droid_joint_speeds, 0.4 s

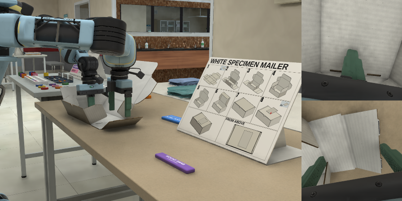R joints 111 47 -100 107 85 -77 60, 476 -217 66, 0 3 -100, 2 -100 -3, 110. L joints 123 17 -125 95 -80 50 -24, 486 62 16, 0 -13 -99, -100 8 -1, 0. Torso joints 424. Base. Camera -138 -1355 331, 54 82 -17, 83 -55 0

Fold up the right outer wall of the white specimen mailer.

[-0.07, 0.06, -0.02, -0.02, -0.06, 0.06, -0.07, 0.00, 0.00, 0.00, 0.00, 0.00, 0.00, 0.00, 0.00, 1.00, 0.000, 0.000, 0.000, 0.000]
